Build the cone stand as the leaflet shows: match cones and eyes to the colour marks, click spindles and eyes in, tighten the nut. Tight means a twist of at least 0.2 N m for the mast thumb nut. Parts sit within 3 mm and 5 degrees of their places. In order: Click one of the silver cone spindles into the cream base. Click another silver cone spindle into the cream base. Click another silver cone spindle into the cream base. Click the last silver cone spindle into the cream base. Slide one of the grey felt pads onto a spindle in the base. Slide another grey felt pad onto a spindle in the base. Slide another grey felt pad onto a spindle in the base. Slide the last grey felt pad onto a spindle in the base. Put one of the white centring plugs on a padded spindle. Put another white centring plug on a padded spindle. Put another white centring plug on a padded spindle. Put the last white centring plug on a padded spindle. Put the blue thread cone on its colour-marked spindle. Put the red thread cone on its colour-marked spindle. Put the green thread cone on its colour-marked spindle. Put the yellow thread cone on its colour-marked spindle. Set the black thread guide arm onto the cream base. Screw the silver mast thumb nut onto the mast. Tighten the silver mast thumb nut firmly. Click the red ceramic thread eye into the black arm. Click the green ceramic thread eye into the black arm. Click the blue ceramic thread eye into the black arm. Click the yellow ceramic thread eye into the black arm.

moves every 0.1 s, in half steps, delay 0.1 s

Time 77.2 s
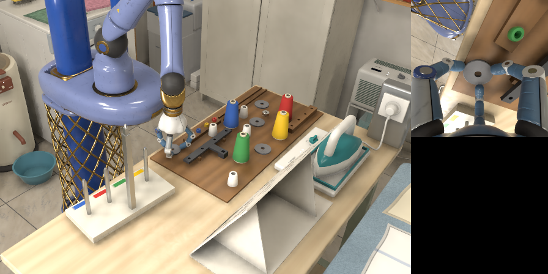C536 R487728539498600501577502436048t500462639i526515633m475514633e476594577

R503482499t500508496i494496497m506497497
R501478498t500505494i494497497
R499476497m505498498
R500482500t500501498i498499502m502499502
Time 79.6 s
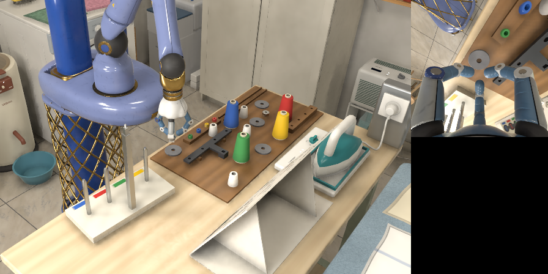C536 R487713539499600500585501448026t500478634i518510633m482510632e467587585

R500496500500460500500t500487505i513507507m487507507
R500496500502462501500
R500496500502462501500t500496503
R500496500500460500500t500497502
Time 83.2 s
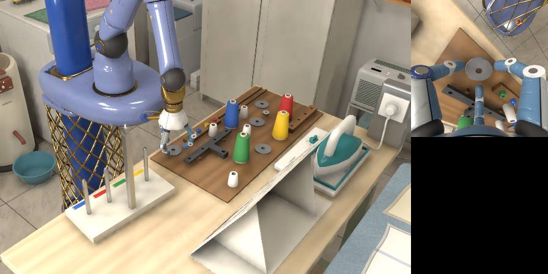C536 R485725538499600499542501591060t500462639i533519640m467519639e466590571

R499514497t500505494i496498494m504498494
Rt500505495i496498494m504498494
R500504500i496498496m504498496
R500502500t500501499i496498498m504497498
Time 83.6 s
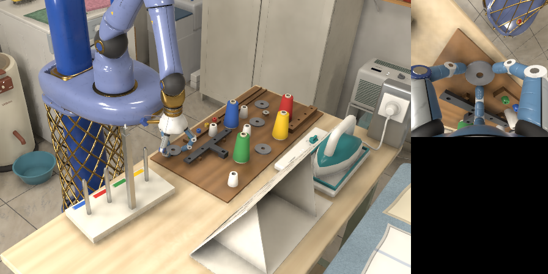C536 R484728537500600499542501591051t500467634i529517634m471517634e467592569

R500502500i499499499m501499499
Rt500499504i497498499m503498499
Rt500502503i495497498m505497498
hold
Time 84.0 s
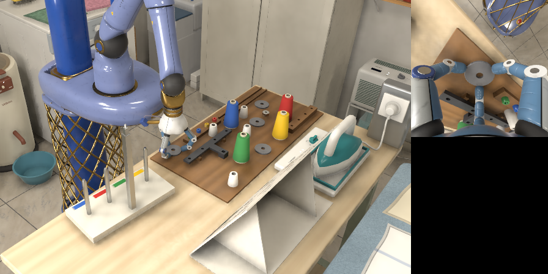C536 R484728537500600498542501591050t500466635i528516633m472516633e468592568

Rt500504498i494497498m506497498
hold
R500502500t500505497m506497498
R499498502
R499494502
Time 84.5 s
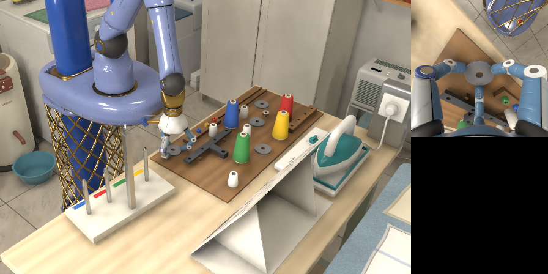C536 R484728537500600498542502591048t500467636i527515633m472515633e467592569

R499492502
R500488500
R500484500
R500476500
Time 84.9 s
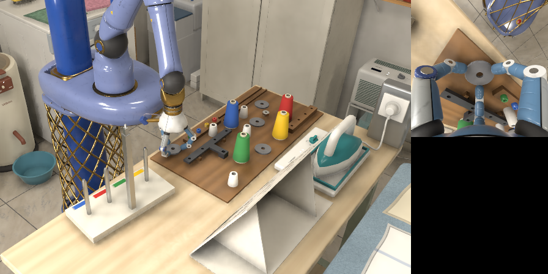C536 R484726538500600498542502591048t500467635i527516633m473516633e466591570

R500474500
R500482500
hold
hold
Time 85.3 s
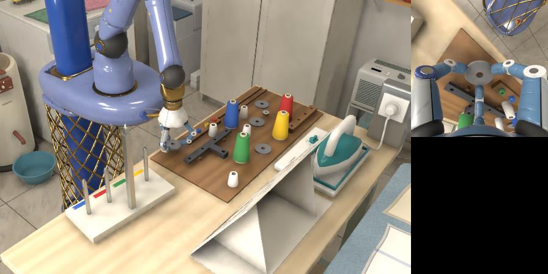C536 R484722538500600498542502591048t500467635i527516633m473516633e464589573

hold
R492474493
R484452485500502500500
R476452480500512500500
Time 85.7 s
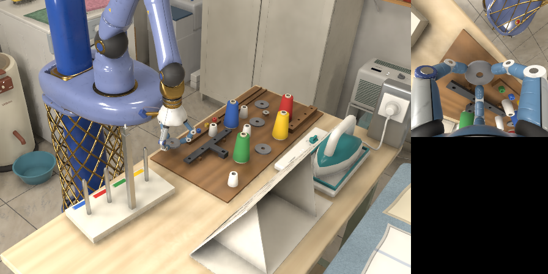C536 R484719537500600498543502590048t500467635i527516633m473516633e463588574

R471464476500526500500e479488515
R460464465500534500500e478488513
R448456458502538501500i494496498m506495497
R441454453502538501500
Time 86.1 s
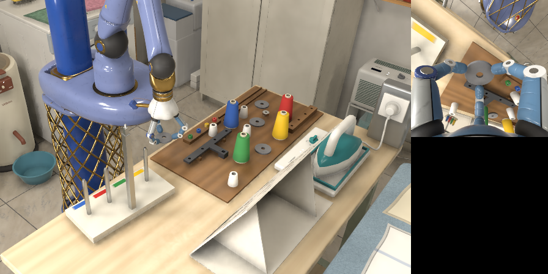C536 R476710531500600498559501581048t500467635i527516633m473516633e456584577

R444454452500538500500
R445456455499538502500
R444458456499538502500
R443460454499538502500
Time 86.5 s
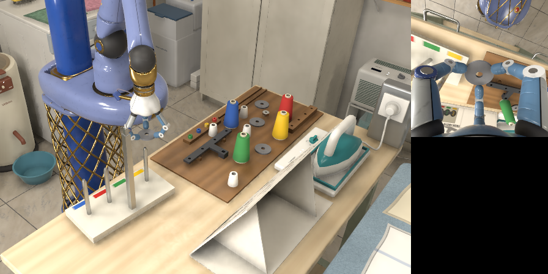C536 R466701523500600499577501564048t500467635i527515634m472515633e450582578

R446460453499538502500
R451462450502538501500t500504499i492496496m508496497
R452466447500536500500t500504498
R454472437499528502500
